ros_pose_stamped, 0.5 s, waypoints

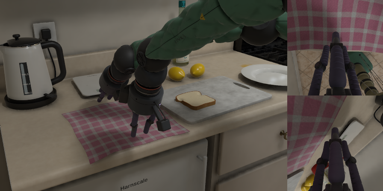R 869 -326 40, 55 -47 -69, 82 44 36, 30. L 682 -137 41, 26 -26 -93, -29 -94 19, 30. Camera 446 543 443, 28 -88 -39, -95 -30 -2
right_pose: {position: {x: 0.8690, y: -0.3256, z: 0.0396}, orientation: {x: 0.529, y: 0.752, z: -0.034, w: 0.392}}
right_gripper: {position: 0.0298}
left_pose: {position: {x: 0.6822, y: -0.1367, z: 0.0408}, orientation: {x: 0.973, y: -0.131, z: 0.151, w: 0.116}}
left_gripper: {position: 0.0300}

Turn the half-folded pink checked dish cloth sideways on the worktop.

right_pose: {position: {x: 0.8672, y: -0.3243, z: 0.0134}, orientation: {x: 0.527, y: 0.750, z: -0.034, w: 0.398}}
right_gripper: {position: 0.0196}
left_pose: {position: {x: 0.6815, y: -0.1375, z: 0.0109}, orientation: {x: 0.972, y: -0.132, z: 0.156, w: 0.119}}
left_gripper: {position: 0.0139}
